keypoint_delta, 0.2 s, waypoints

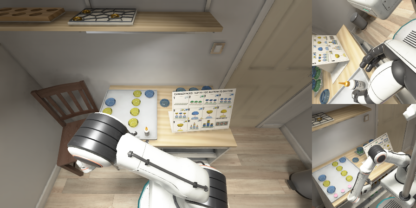R -96 738 327, 42 26 87, 76 42 -50, 66, tips 21 23 177, 33 110 178, 9 110 178, -14 57 94, -30 55 84. Base. Head 0 50. Camera 828, 0 77 64, 100 0 0

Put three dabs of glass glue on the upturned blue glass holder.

R517500499480514498486494513t500500500i500500500m500499500r500500500l499500500 B500500500
